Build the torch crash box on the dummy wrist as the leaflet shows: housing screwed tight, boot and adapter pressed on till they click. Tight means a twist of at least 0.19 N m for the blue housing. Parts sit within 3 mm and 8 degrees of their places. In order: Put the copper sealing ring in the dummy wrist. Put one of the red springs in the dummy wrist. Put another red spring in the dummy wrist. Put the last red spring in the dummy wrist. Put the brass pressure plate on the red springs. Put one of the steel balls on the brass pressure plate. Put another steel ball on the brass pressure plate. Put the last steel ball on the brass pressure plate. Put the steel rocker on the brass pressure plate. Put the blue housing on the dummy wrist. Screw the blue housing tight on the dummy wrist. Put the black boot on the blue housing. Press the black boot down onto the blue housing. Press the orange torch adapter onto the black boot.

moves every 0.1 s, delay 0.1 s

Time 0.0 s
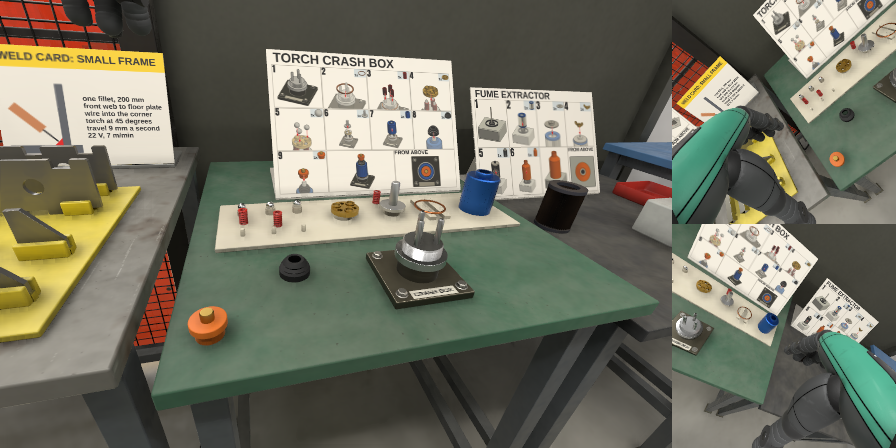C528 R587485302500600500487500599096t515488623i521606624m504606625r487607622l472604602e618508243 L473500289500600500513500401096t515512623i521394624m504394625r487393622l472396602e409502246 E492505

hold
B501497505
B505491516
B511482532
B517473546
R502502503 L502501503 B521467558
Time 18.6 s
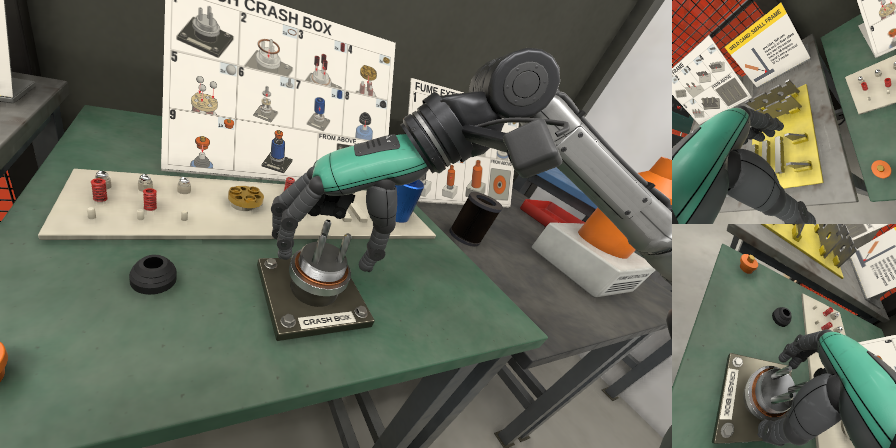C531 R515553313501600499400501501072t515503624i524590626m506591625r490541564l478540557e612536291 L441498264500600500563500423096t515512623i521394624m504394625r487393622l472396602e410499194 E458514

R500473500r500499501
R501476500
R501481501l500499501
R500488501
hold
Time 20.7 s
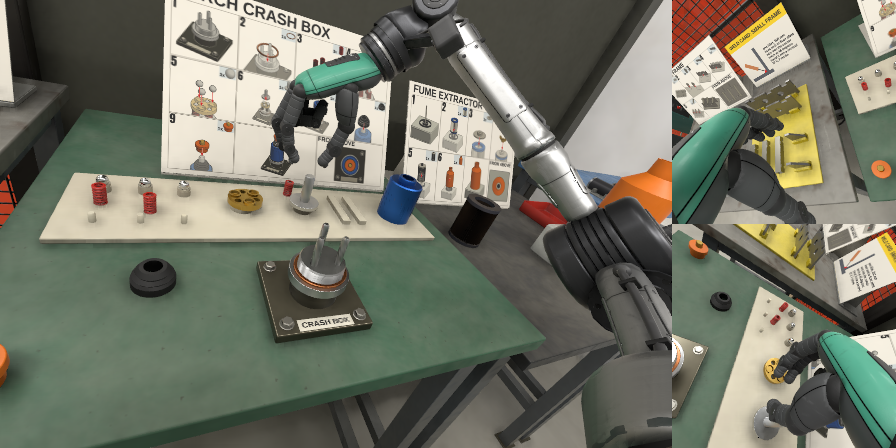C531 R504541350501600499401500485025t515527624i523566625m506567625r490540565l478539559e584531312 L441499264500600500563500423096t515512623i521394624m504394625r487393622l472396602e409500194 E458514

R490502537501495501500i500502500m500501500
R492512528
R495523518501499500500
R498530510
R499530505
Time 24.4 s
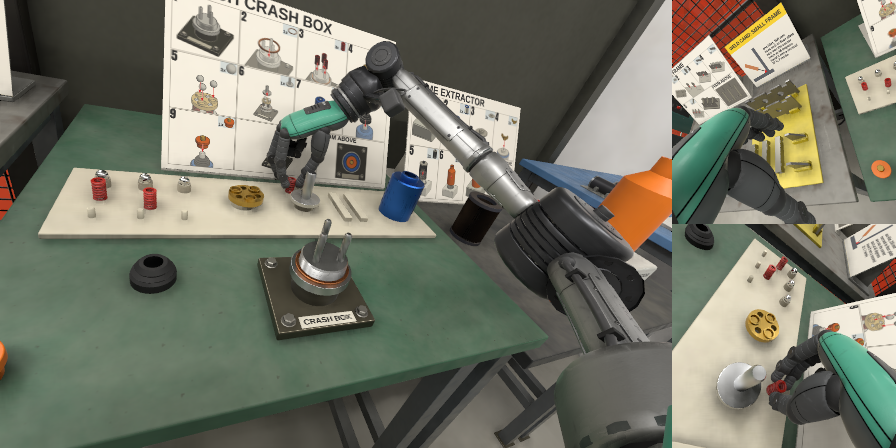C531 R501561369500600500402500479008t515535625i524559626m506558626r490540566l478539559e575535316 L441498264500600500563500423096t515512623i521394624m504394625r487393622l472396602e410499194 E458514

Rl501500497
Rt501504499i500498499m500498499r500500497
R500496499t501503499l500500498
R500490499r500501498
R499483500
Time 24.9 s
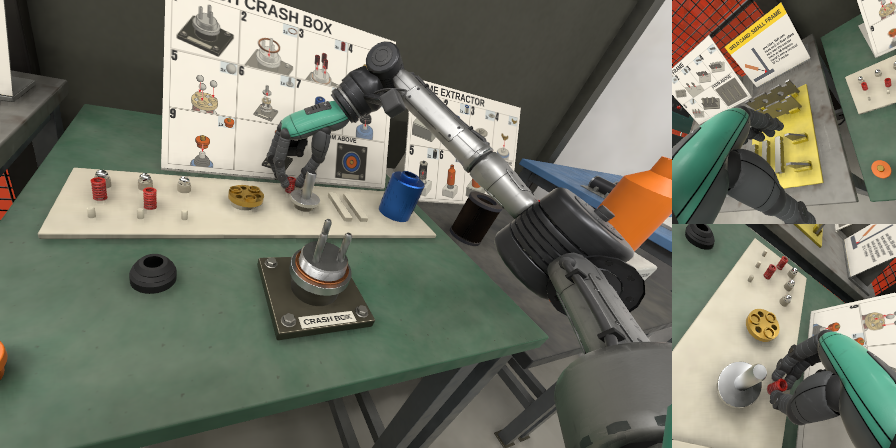C531 R502561369500600500402500479008t515537624i524561625m506559625r490540562l479540556e575535316 L441498264500600500563500423096t515512623i521394624m504394625r487393622l472396602e410499194 E458514

R499477500
R500473498
R500470497
R501471493
R503472489
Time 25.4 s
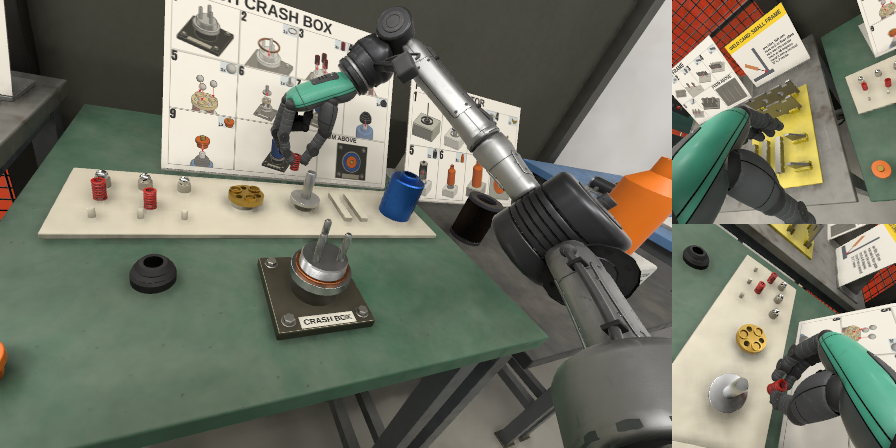C531 R501549368500600500402500479008t515537624i524560625m506558625r490541561l479540555e572531316 L441498264500600500563500423096t515512623i521394624m504394625r487393622l472396602e410499194 E458514

R505477483500501500500e511492496
R506481477500502500500
R507484473500502500500
R507485472500502500500t501504499l500501499
R507487472500502500500t501505499r500500499
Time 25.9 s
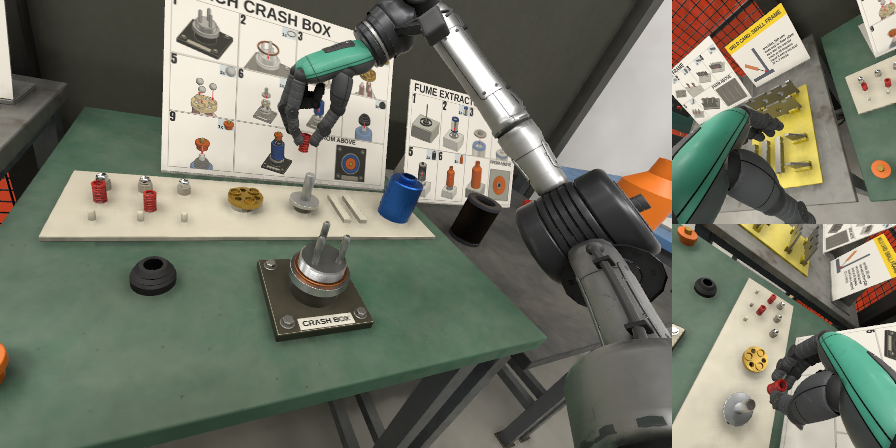C531 R503538359500600501402500481008t515537624i524560625m506558625r490541561l479540555e577529314 L441498264500600500563500423096t515512623i521394624m504394625r487393622l472396602e410500194 E458514

R508490470500502501500i499497500m500497499
R508494469499502501500r500501499l500500499
R508497470499503500500i499497499r500501499
R508499470m500498499
R509500470499502500500
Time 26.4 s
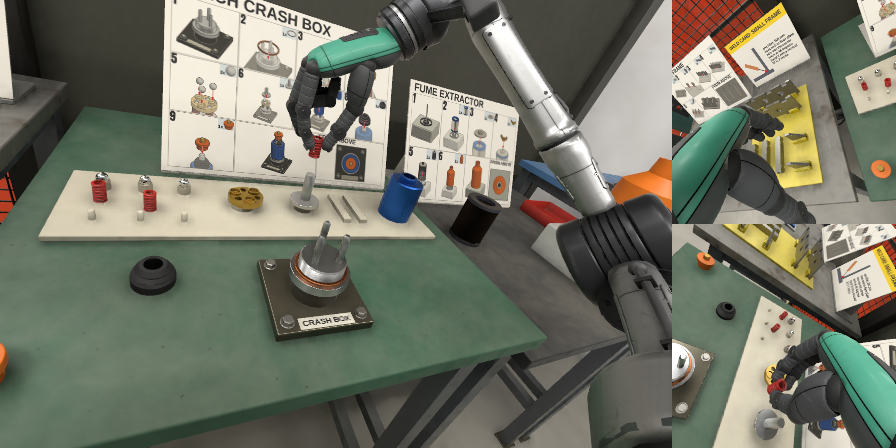C531 R507533343500600501401500485007t516537624i524560625m506558625r490542560l478540554e588530310 L441498264500600500563500423096t515512623i521394624m504394625r487393622l472396602e410500194 E458514

R510500469499502500500
R511499468499503500500
R510499468
R509499467500502500500
R507502472500502500500
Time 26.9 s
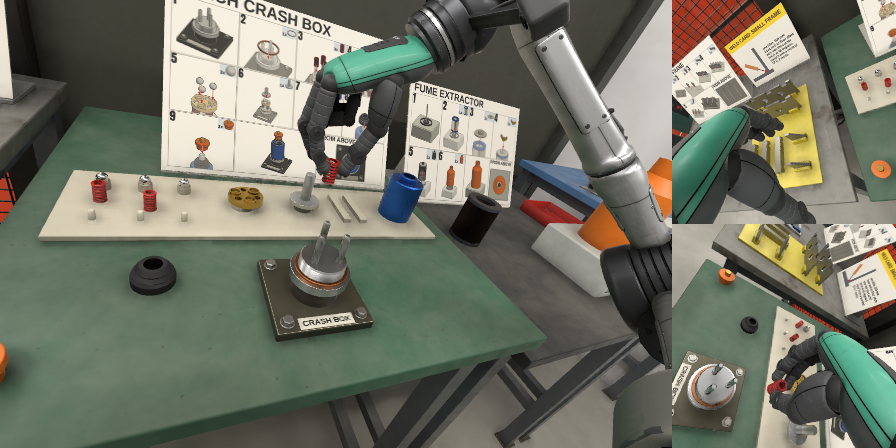C531 R512533328500600501401500489007t516537624i523560625m506558625r490542559l478540554e599532303 L441498264500600500563500423096t515512623i521394624m504394625r487393622l472396602e410500194 E458514

R505507480
R503511489t500504499
R501513496i500498500
R500509499
Rm500499500r500499501l501500501
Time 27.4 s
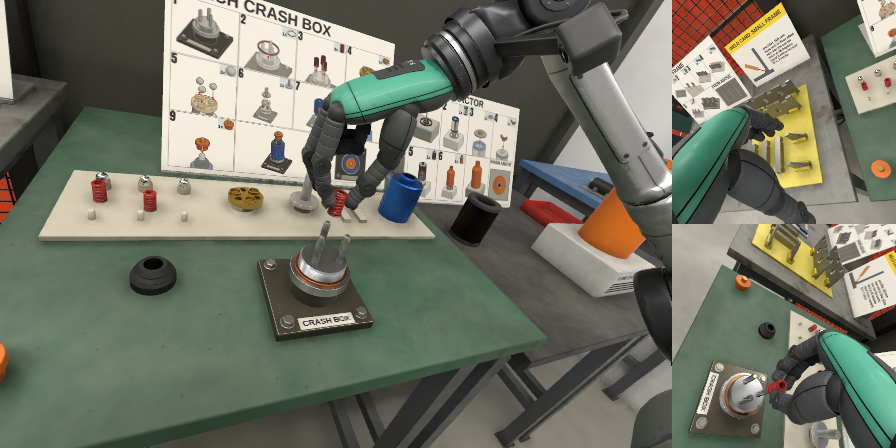C531 R515538317499600501400500491007t515537624i524560625m506558625r490542559l478540554e605534298 L441498264500600500563500423096t515512623i521394624m504394625r487393622l472396602e410500194 E458514

hold
hold
hold
R499500501
R498501502
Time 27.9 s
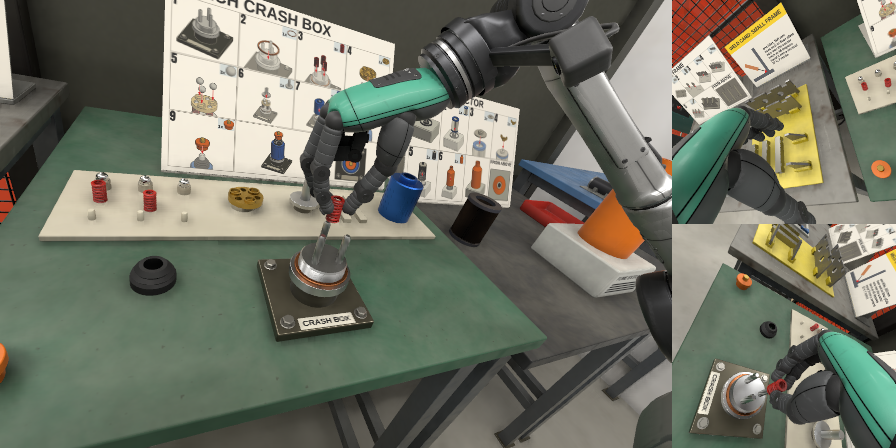C531 R515539317500600501400500491008t515537624i524560625m506558625r490541560l479540555e606534298 L441498264500600500563500423096t515512623i521394624m504394625r487393622l472396602e410500194 E458514

R498501501
R498501500
R498503500
R499504500
R500504500500501500500
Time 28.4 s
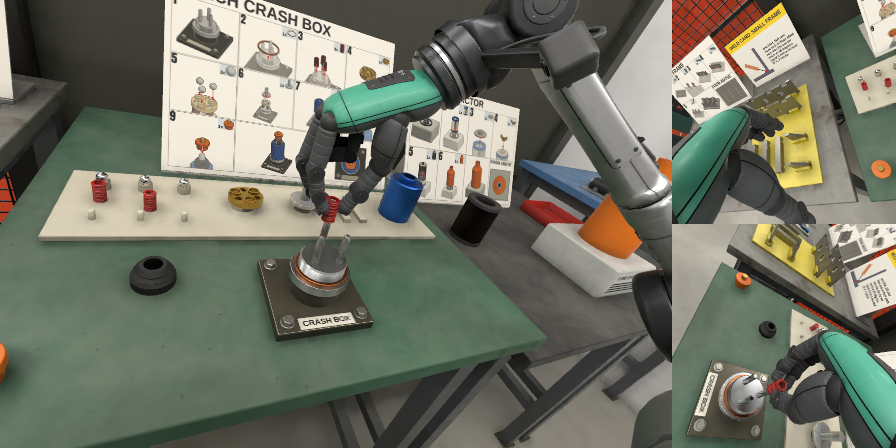C531 R514540317500600500400500491007t515537624i524560625m506558625r490541560l479540555e605534298 L441498264500600500563500423096t515512623i521394624m504394625r487393622l472396602e410500194 E458514

R500504500
R500504500
R500505500
R500505500
R500504500
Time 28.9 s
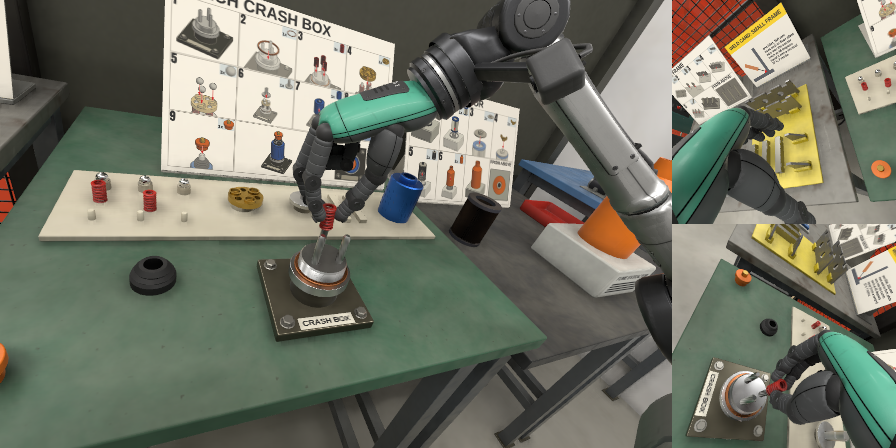C531 R514542318500600500400500492007t515537624i524560625m506559625r490541560l479540555e606535297 L441498264500600500563500423096t515512623i521394624m504394625r487393622l472396602e410500194 E458514

R500503500
R500502499
hold
hold
hold
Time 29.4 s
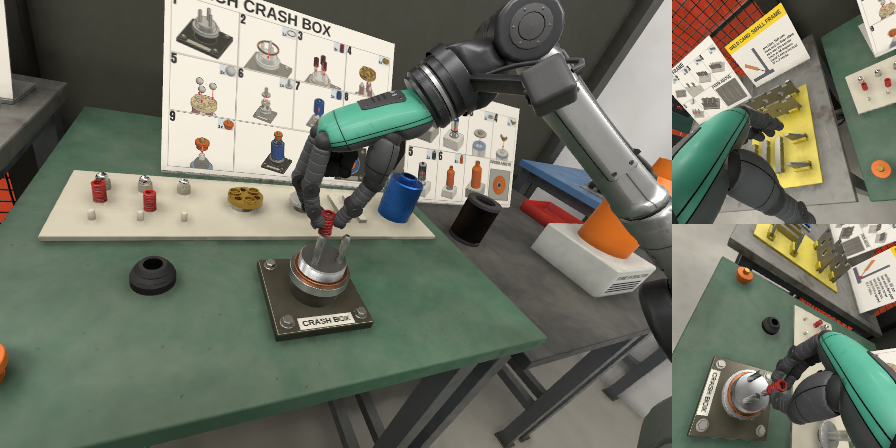C531 R514544317500600500400500492007t515537624i524560625m506558625r490541560l479540555e607535297 L441498264500600500563500423096t515512623i521394624m504394625r487393622l472396602e410500194 E458514

R500500500
R500501500
R500503499
R499504499
R499505500
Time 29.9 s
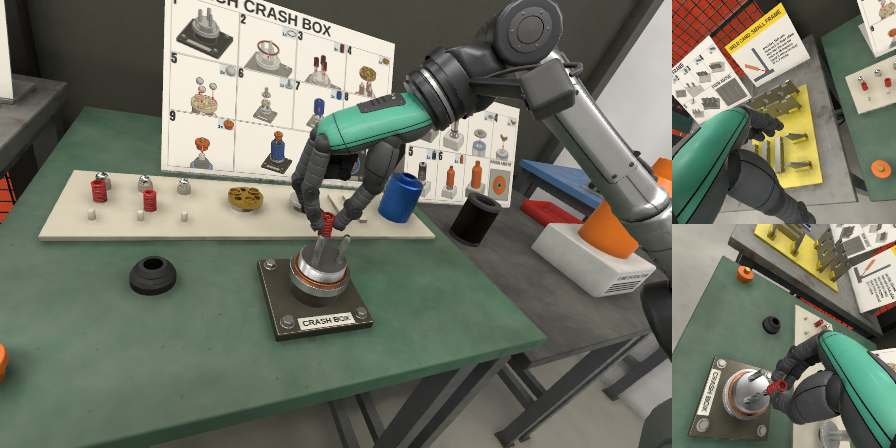C531 R514544317500600500400500492007t515537624i524560625m506558625r490541560l479540555e607535296 L441498264500600500563500423096t515512623i521394624m504394625r487393622l472396602e410500194 E458514

R499505500
R499505499t502505499m500498499
R499505500t502506498i499498499
R500504500t502507498r500501499l500500499
R500503499
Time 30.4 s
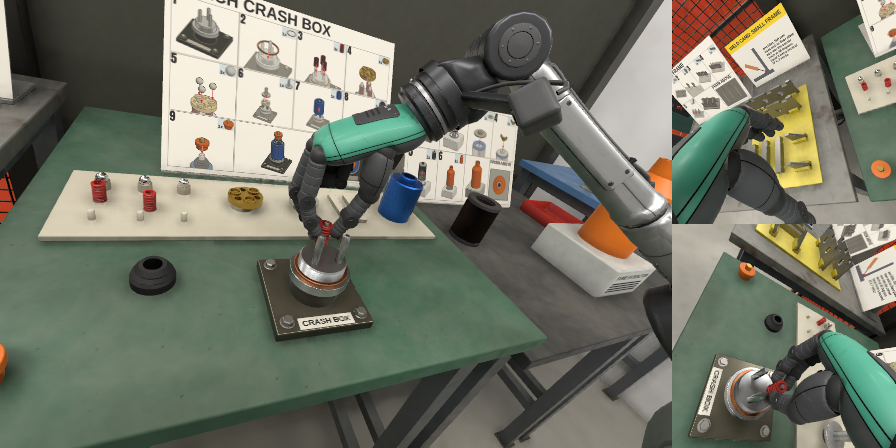C531 R513547317500600501400500492008t516536625i524559625m506557625r490541560l479540555e608535296 L441498264500600500563500423096t515512623i521394624m504394625r487393622l472396602e410500194 E458514

Rt501505499
Ri500499500m500499500
hold
Rr500500501l500500501
Rt500505498
Rt500502500i500499500m500500499r500499500
Rt500499500i500501500m500501500r500500499l500500499
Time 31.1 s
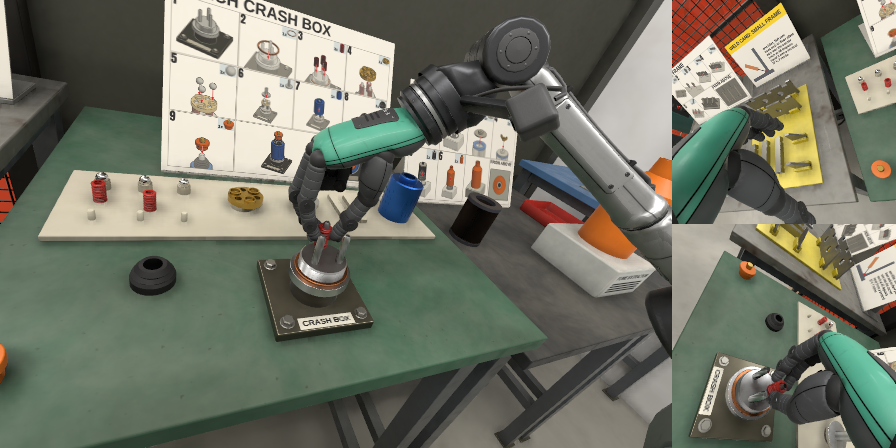C531 R514548317500600500400500492008t516536625i523560625m506557625r490542560l479540554e608535295 L441498264500600500563500423096t515512623i521394624m504394625r487393622l472396602e410500194 E458514

hold
Rt500498500i500502500m500502500
R500500500t501498500i500503500m500503500
Rt501496500i500505500m500504500
Rt500492499i500508500m500508500r500500502l501499502
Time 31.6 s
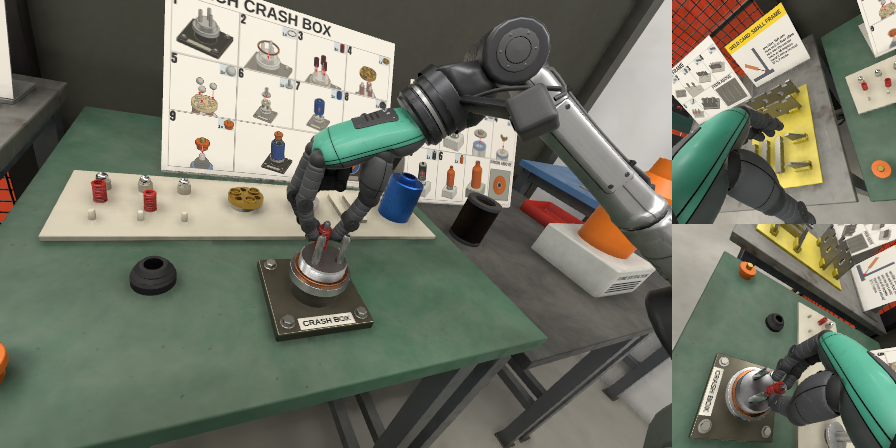C531 R513548317500600500400500492012t515533625i523561625m506559625r490542559l478540554e608535295 L441498264500600500563500423096t515512623i521394624m504394625r487393622l472396602e410500194 E458514

Rt499494499i500505500l500499504
Ri500502500
Rr500500502l500500504
R500496500l500500502
R500491500r500500502
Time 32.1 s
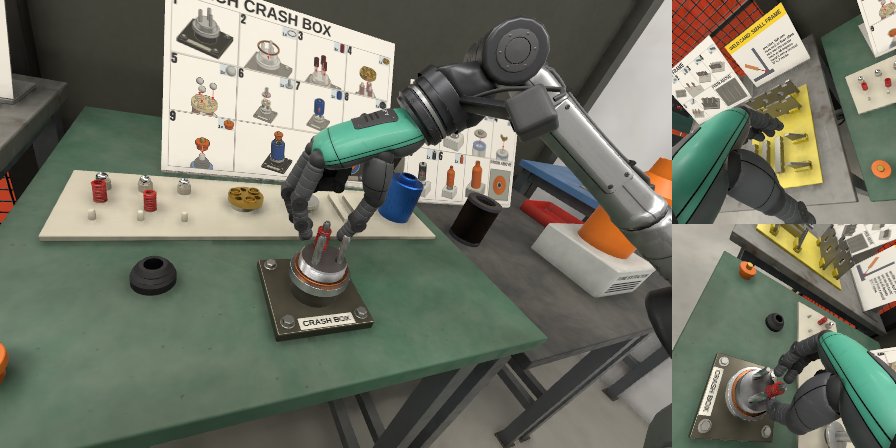C531 R513548317500600500400500492026t515526624i523568625m507567625r490542562l478539558e608535295 L441498264500600500563500423096t515512623i521394624m504394625r487393622l472396602e410500194 E458514

R500485500r500500502l500500501
R501481500
R501482500
R501486500r500499501
R501491500
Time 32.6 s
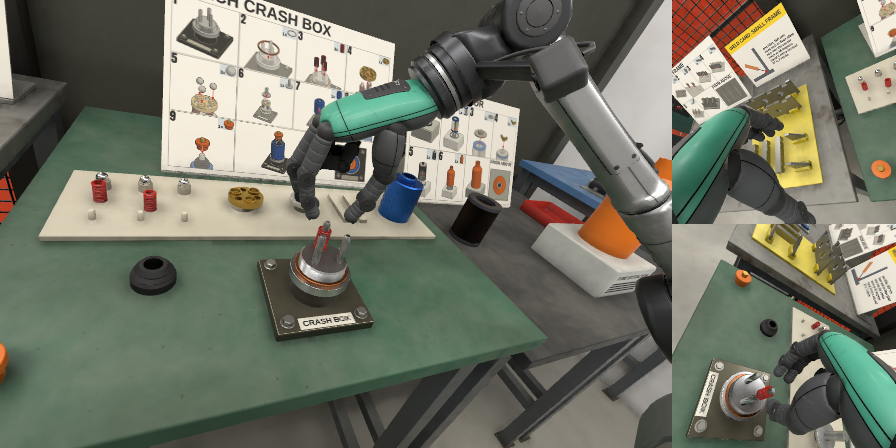C531 R514541317500600500400500492026t515526624i523568625m506568625r490542564l478539560e606534298 L441498264500600500563500423096t515512623i521394624m504394625r487393622l472396602e410500194 E458514

hold
Rr500499501
hold
hold
R496500501
R490501502
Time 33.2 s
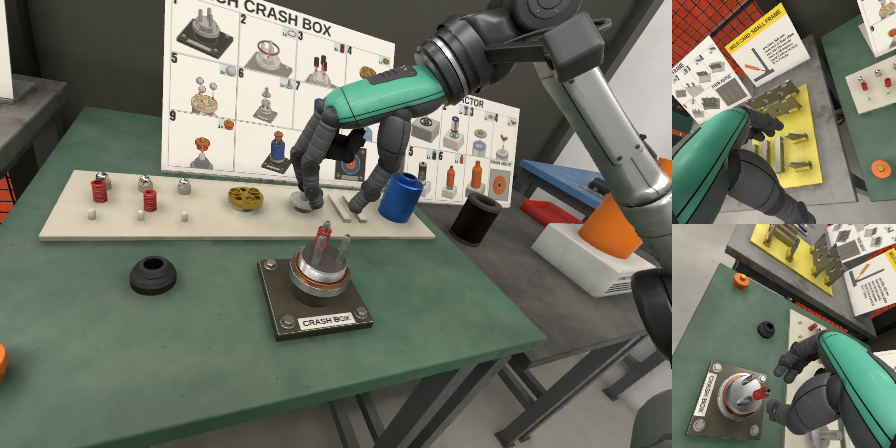C531 R514538318500600500400500492026t515526624i523568625m507568625r490540566l478539560e605534299 L441498264500600500563500423096t515512623i521394624m504394625r487393622l472396602e410500194 E458514

R481501505500501500500
R474501508500502500500e482494515
R468502510500503500500
R464502511500503500500
R463504512500503500500e472495518
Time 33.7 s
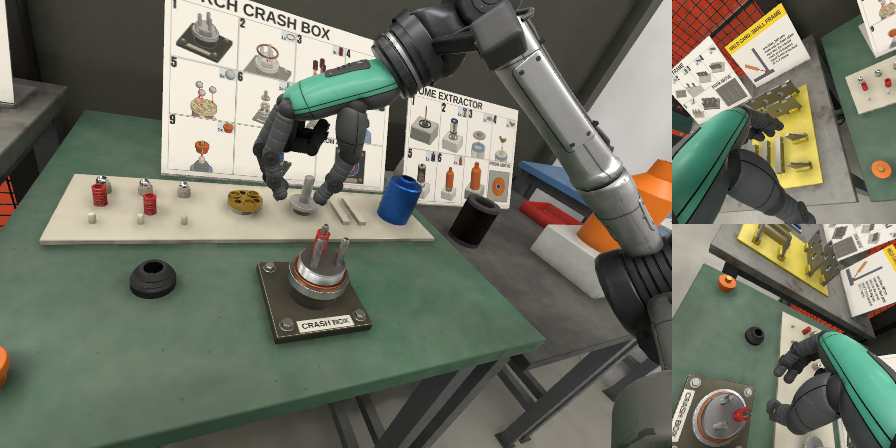C531 R503540321500600500400500495026t515526624i523568625m506568625r490540566l478539560e596533306 L441499264500600500563500423096t515512623i521394624m504394625r487393622l472396602e409500194 E458514

R464504512500504500500
R464503512501504500500
R463501512501503501500
R463500511501503501500
R464500510500503500500
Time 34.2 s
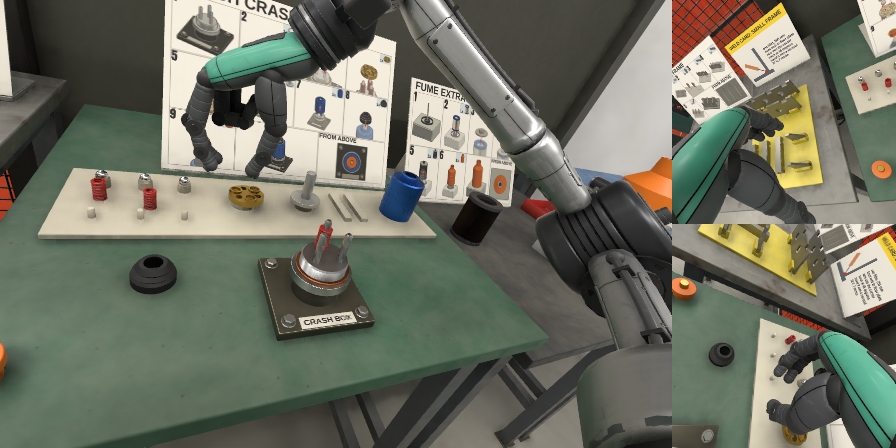C531 R486540327501600500400501500026t515526624i523568625m506568625r490540566l478539560e581529313 L441498264500600500563500423096t515512623i521394624m504394625r487393622l472396602e410499193 E458514

R465502510500503500500e470493507
R466506510500503501500
R471512510501502501500
R476520510
R484525507
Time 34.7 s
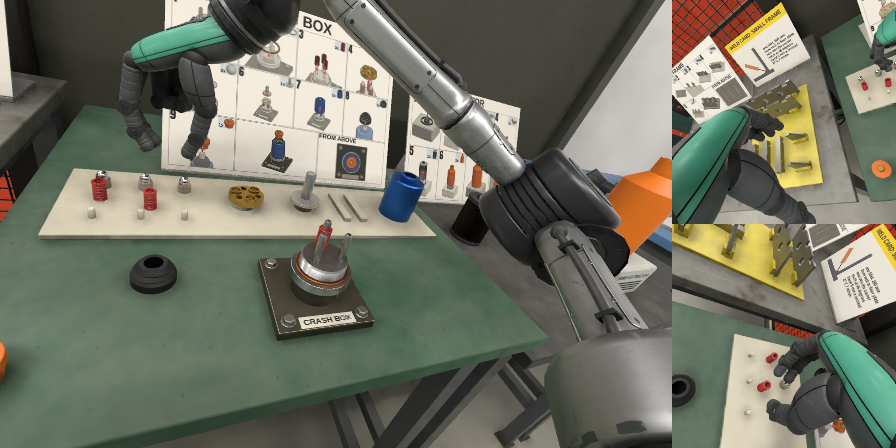C531 R465543333501600499400501506026t515526624i523568625m506568625r490540566l478539560e565527317 L441498264500600500563500423096t515512623i521394624m504394625r487393622l472396602e410499194 E458514

R491528503
R496525500
R499519499
R500511499
hold
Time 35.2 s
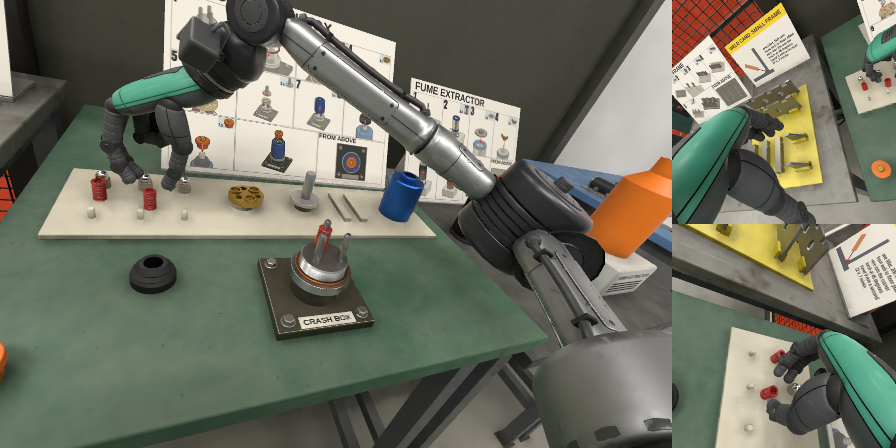C531 R460556335500600500400500506026t515526624i523568625m506568625r490540566l478539560e563532318 L441498264500600500563500423096t515512623i521394624m504394625r487393622l472396602e410499194 E458514

hold
R500500500
hold
R500501501
R500502501
R500503502e501497500
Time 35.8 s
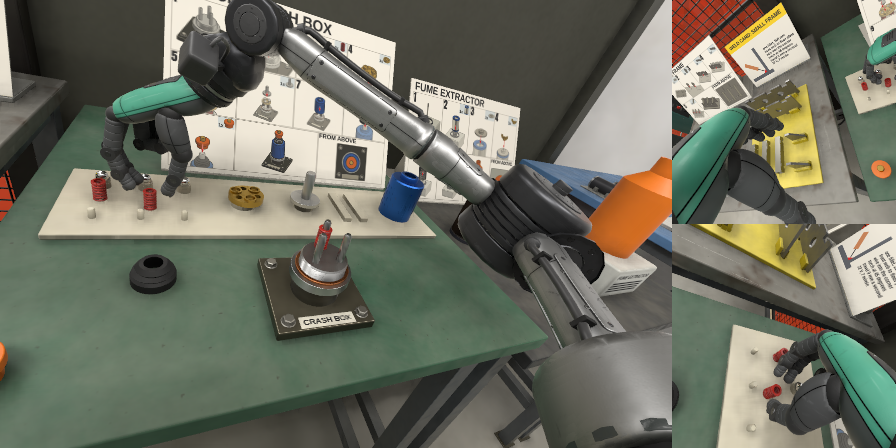C531 R460557335500600500400500506026t515526624i523568625m506568625r490540566l478539560e563533318 L441498264500600500563500423096t515512623i521394624m504394625r487393622l472396602e410499194 E458514

R500504502
R501505502
R500505500
R500505500
R500504499
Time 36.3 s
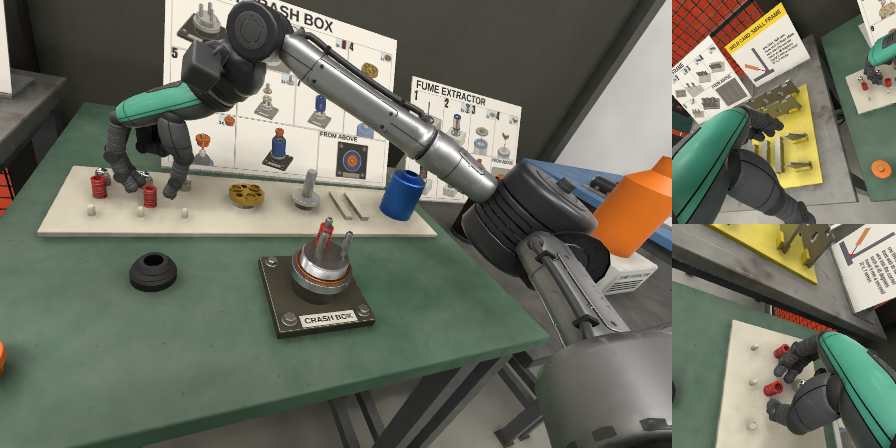C531 R461559335500600500400500506026t515526624i523568625m506568625r490540566l478539560e564532318 L441497264500600500563500423096t515512623i521394624m504394625r487393622l472396602e410499194 E458514

R501503499
hold
hold
hold
Rt500504500i500496500m500496500
hold
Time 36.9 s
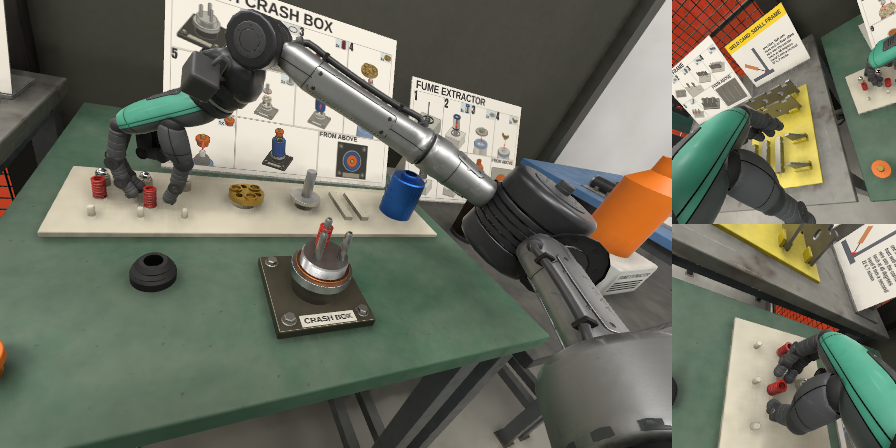C531 R461561335500600500400500506026t515526624i523567625m506567625r490540566l478539560e564533318 L441497264500600500563500423096t515512623i521394624m504394625r487393622l472396602e410499194 E458514

Rt500504500i500495500m500496500
Rt500503500i500495500m500496500
Rt500503500i500495500m500496500
Rt500503500i500495500m500496500
Rt500503500i500495500m500496500
